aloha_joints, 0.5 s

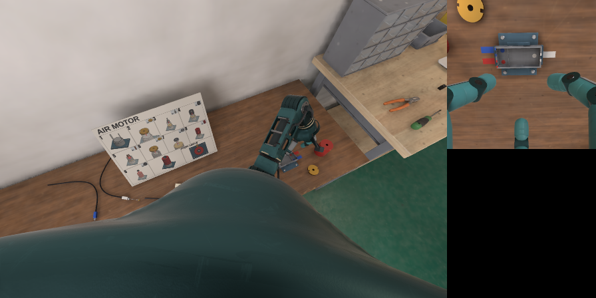R joints 21 26 87 -36 -94 -122, 490 -224 148, -1 1 -100, -4 100 1, 68, tips 0 -42 152, 37 21 152, -37 21 152. Torso joints 727. Base. Camera 92 9 840, 44 6 -90, 14 -99 0
[0.362, 0.458, 1.511, -0.632, -1.645, -2.125, 0.46, 0.000, -0.042, 0.152, 0.037, 0.021, 0.152, -0.037, 0.021, 0.152, 0.727, 0.000, 0.000, 0.000]

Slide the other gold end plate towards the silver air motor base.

[0.610, 0.515, 1.279, -0.616, -1.469, -2.062, 0.46, 0.000, -0.042, 0.152, 0.037, 0.022, 0.153, -0.037, 0.021, 0.153, 0.727, 0.000, 0.000, 0.000]
